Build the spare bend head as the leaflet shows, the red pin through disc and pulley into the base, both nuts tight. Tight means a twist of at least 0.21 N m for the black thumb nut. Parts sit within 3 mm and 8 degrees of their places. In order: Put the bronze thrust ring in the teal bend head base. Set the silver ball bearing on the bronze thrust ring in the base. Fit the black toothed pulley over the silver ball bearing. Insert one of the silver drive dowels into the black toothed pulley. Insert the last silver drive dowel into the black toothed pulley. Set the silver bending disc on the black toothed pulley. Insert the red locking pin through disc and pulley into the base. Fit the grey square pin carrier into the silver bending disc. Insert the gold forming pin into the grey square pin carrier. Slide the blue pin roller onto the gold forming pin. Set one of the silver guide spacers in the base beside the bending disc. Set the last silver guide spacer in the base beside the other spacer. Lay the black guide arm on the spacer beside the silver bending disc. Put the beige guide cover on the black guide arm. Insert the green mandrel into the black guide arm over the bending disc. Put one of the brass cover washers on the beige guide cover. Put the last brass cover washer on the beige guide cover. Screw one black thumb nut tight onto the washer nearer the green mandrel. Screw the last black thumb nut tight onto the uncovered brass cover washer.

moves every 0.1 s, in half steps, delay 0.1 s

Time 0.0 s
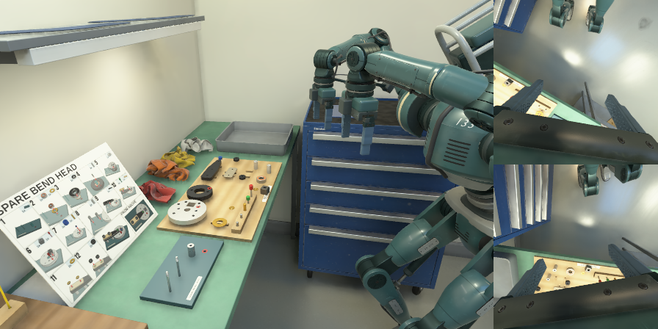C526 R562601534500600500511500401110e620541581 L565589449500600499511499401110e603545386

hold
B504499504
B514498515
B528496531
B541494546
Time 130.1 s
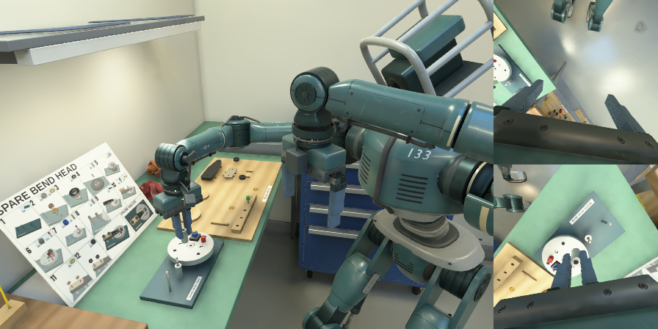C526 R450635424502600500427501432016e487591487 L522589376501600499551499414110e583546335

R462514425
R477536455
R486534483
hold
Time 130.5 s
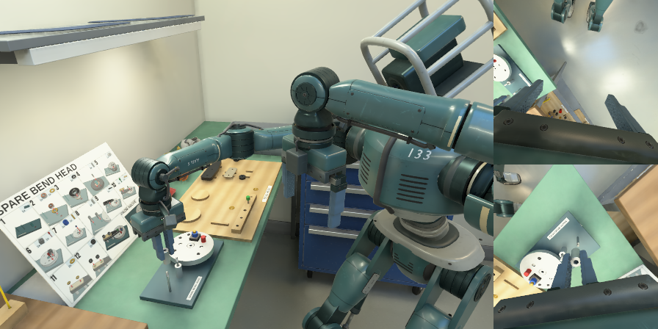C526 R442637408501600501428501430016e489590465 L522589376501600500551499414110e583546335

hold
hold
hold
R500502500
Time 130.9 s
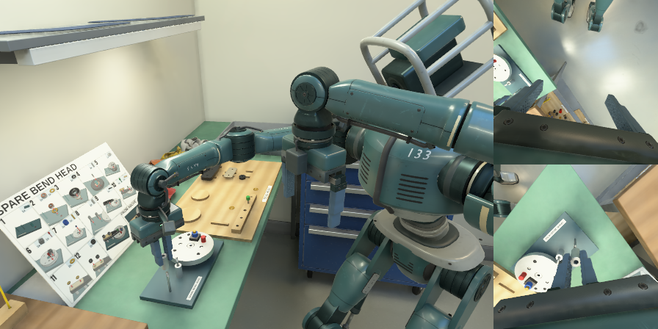C526 R442639407500600500428500430016e489591465 L522589376501600500551499414110e583546335

R500504500
R501508501
R501512501
R501512501
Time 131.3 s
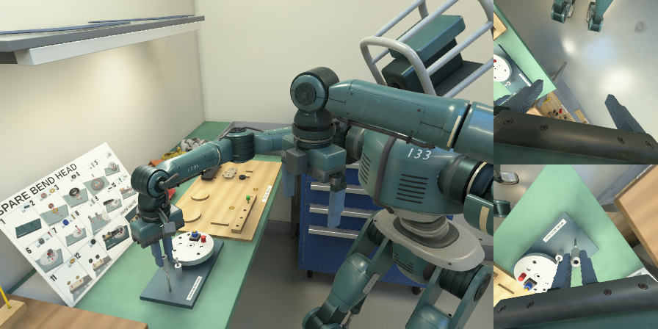C526 R442640408500600500428500430016e489591465 L522589376501600500551499414110e583546335

R501512499
R501510499
R500508500
R500506500
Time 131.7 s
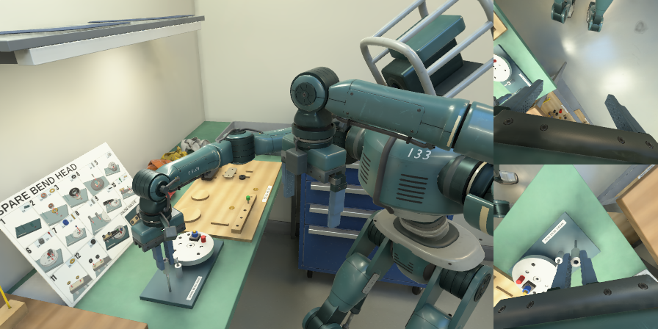C526 R442643407500600500428500430016e489592465 L522589376501600500551499414110e583546335

R500508500
R500508500
R500510500
R500510500
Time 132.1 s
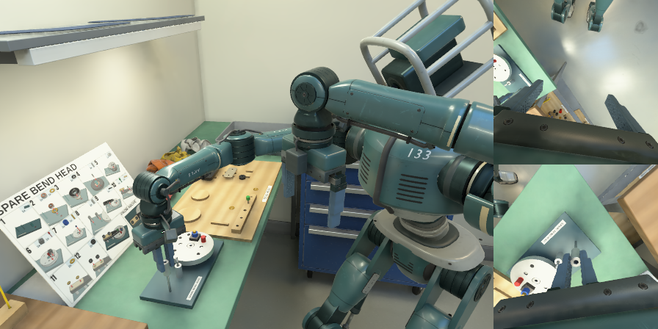C526 R442644407500600500428500430016e489593465 L522589376501600500551499414110e583546335

R500512500
R500512500
R500512500
R500512500
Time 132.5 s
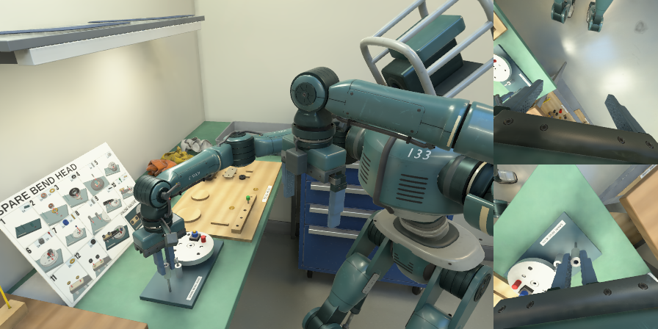C526 R442647407500600500428500430016e489594465 L522589376501600500551499414110e583546335

R500512500
R500512500
R500510500
R500510500
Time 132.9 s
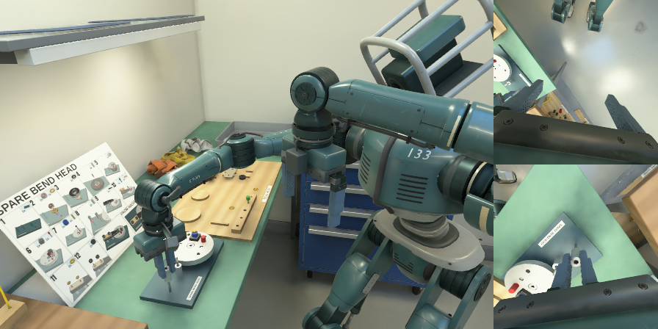C526 R442649408500600500428500430016e489596465 L522589376501600500551499414110e583546335

R500512500
R500512500
R500512500
R501512499
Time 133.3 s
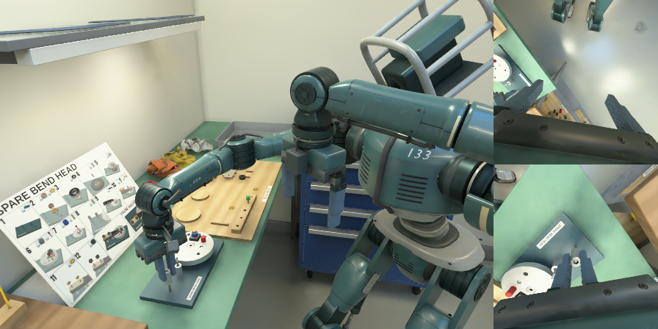C526 R442652408500600500428500430016e489597465 L522589376501600500551499414110e583546335

R503512500
R501510501
R499510501
R500512500
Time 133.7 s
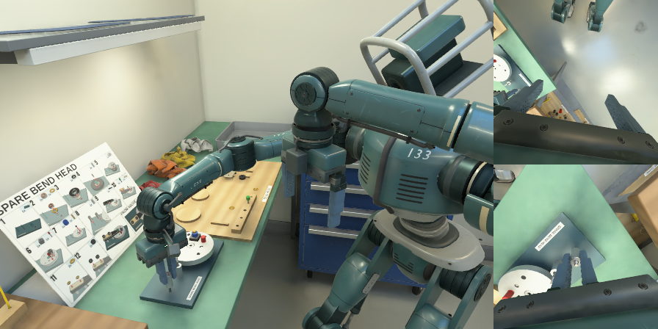C526 R442654408500600500428500430016e490598465 L522589376501600500551499414110e583546335

R501512499
R500512500
R500512500
R500512500
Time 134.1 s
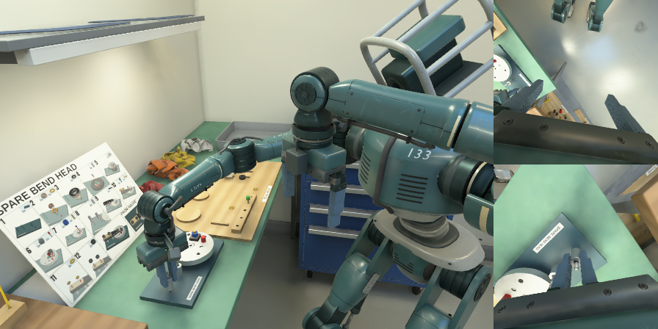C526 R442657408500600500428500430016e490599465 L522589376501600500551499414110e583546335

R500510500
R500510500
R500508500
R500506500
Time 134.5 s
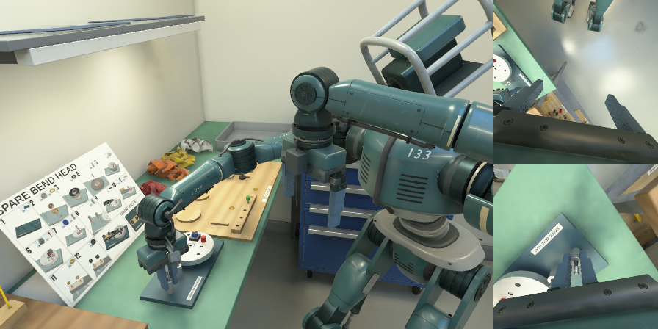C526 R442659408500600500428500430016e490600465 L522589376501600500551499414110e583546335

hold
hold
R500500500
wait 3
R500500500500500500510
hold
hold
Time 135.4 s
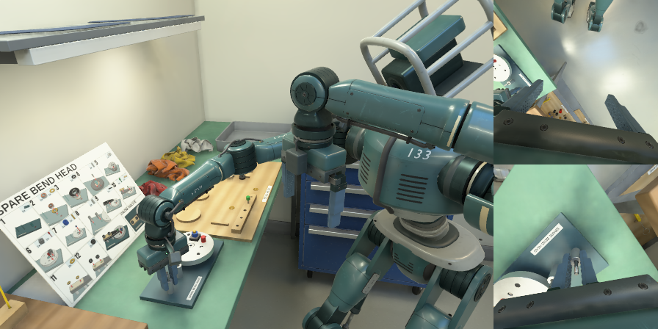C526 R442659408500600500428500430017e490600465 L522589376501600500551499414110e583546335

hold
hold
hold
R500470500
R499438501
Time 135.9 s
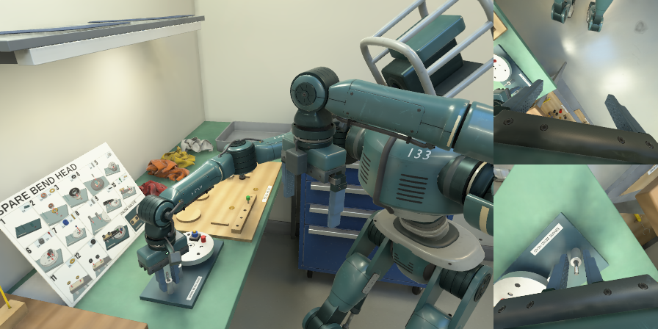C526 R442659408500600501428501430026e490600465 L522589376501600500551499414110e583546335

R499408501
R501400507500500500538
R503408533500504500500
R505432564500512500500
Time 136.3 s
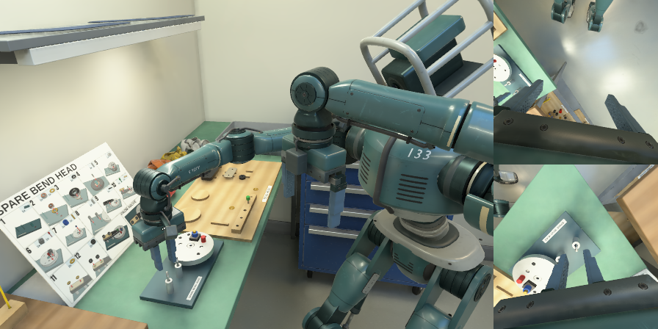C526 R442640408500600500428500430032e489592466 L522589376501600500551499414110e583546335

R507466589499518499500
R510496604500520497500
R510512609501520499500
R510514612501520499500
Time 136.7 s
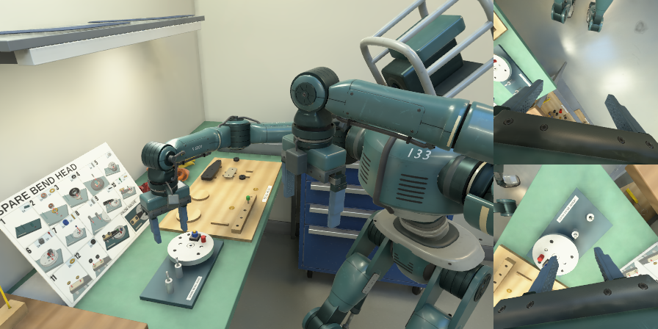C526 R444634427500600500420500440064e487590485 L522589376501600500551499414110e583546335

R511514611500522500500
R510514609500522500500
R510514609501520499500
R510512609500520497500
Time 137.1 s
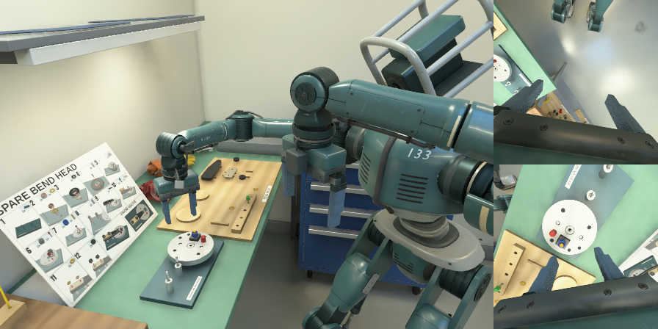C526 R446637450499600500412499453064e491592507 L522589376501600500551499414110e583546335

R510512609500520497500
R508512611500520500500
R510512609500520500500
R510512609501522499500
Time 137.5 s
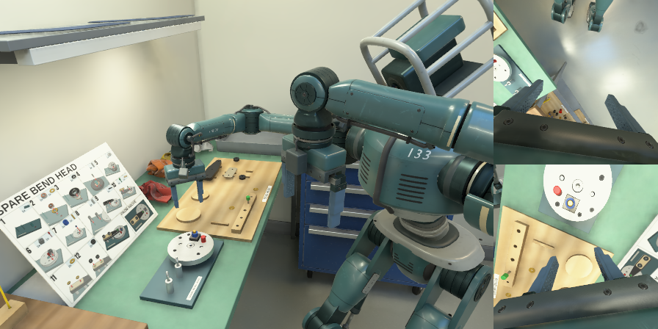C526 R449639473500600500406500466064e500593524 L522589376501600500551499414110e583546335

R510512609501522499500
R510512609501520499500
R510512609500520500500
R507512609500522500500
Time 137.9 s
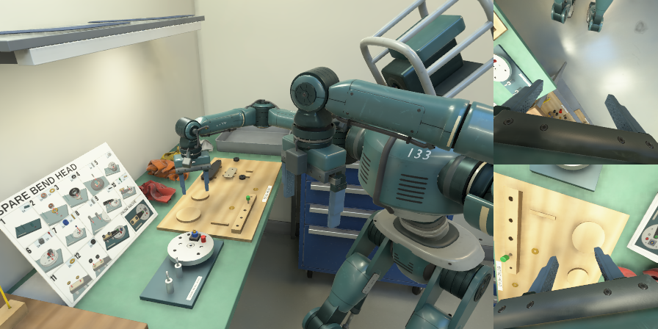C526 R451642496500600500402500480064e511592538 L522589376501600500551499414110e583546335

R508512611500522500500
R510512609500520500500
R510512609500520500500
R507512609501520499500
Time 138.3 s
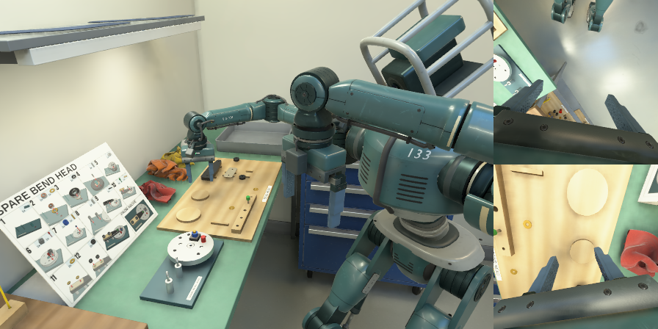C526 R454644519500600499400500496064e522591547 L522589376501600500551499414110e583546335

R508514611501520499500
R510514609501520501500
R508512611501522501500
R508510611500522500500e517502512
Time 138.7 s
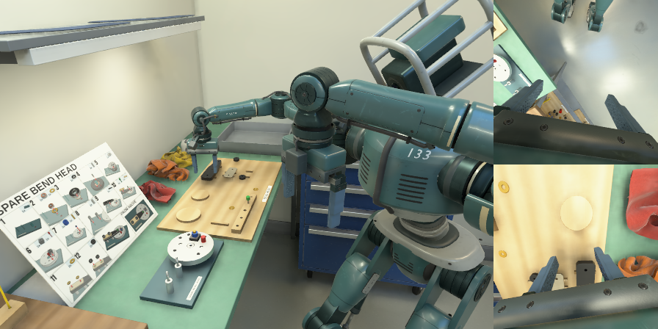C526 R456647542500600500401500511064e529589551 L522589376501600500551499414110e583546335

R508512611500522500500
R508514605500520500500
R508528581503514500500
R504536551503508500500
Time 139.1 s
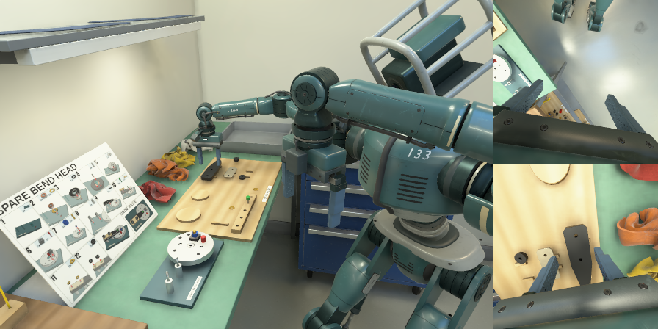C526 R458650564500600499403501526064e532589552 L522589376501600500551499414110e583546335

R501528524
R500510508500502500500
hold
hold
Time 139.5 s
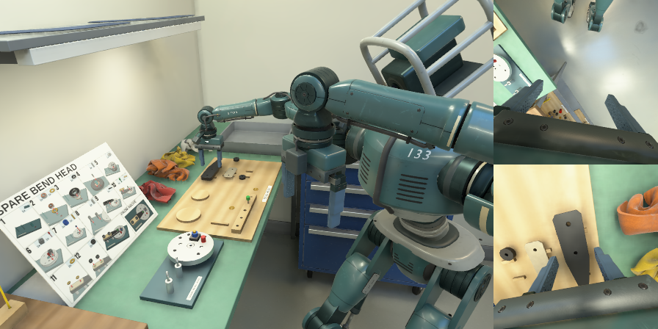C526 R458654569500600500404501528064e530589552 L522589376501600500551499414110e583546335

hold
R500516500
R501530499
R501536499
R500532500499502501500
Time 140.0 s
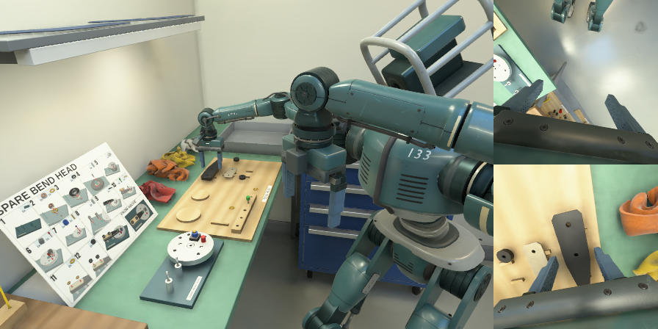C526 R459657569500600500404500528064e530589552 L522589376501600500551499414110e583546335

R500520500
R500508500500500500500
hold
R500498500500500500460
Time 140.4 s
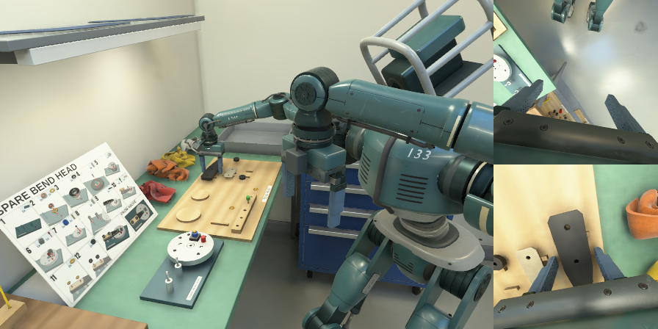C526 R459662569500600500404500529064e529590551 L522589376501600500551499414110e583546335

R500498500500500500460
R500500500500500500460
R500500500500500500460
R500500500500500500490
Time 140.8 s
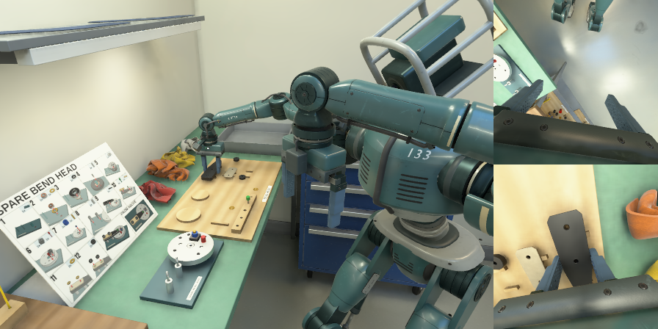C526 R459662569500600500404500529048e529590551 L522589376501600500551499414110e583546335

R500500500500500500490
R500500500500500500490
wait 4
R500468497
R499438490
R495422463
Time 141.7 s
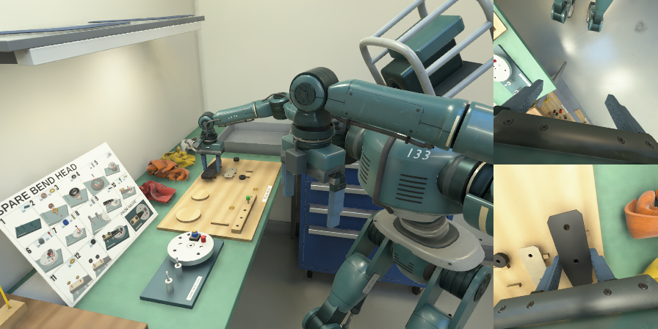C526 R459658569500600500404500529048e530589552 L522589376501600499551499414110e583546335

R495426433
R493450408
R493472394
R495486389
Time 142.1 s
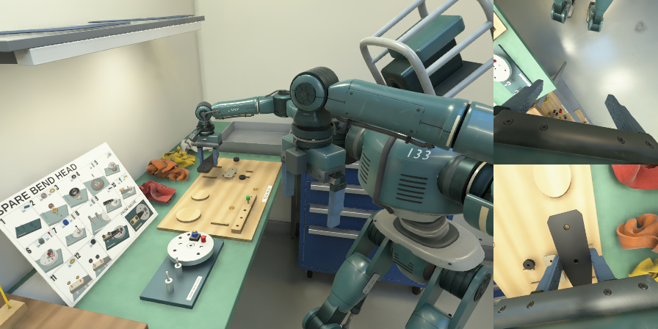C526 R457647554500600500404500529048e532588553 L522589376501600500551499414110e583546335

R493488388
R492488389
R493488388
R495488389
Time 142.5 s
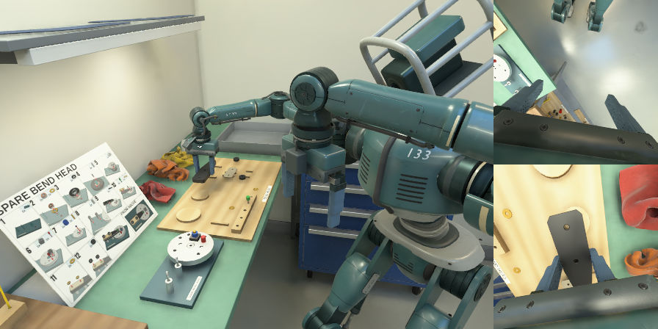C526 R455645531500600500404500529048e528589551 L522589376501600500551499414110e583546335

R493488391
R493488391
R493488391
R492488389e449506458 Le501500499
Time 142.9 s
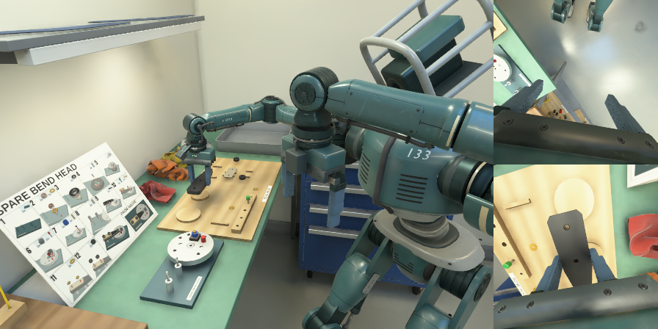C526 R453644508500600500404500529048e520591546 L522589376501600500551499414110e583546335

R493488391e446502452
R492486389e445500448
R493488391e447506440
R493488391e447508435
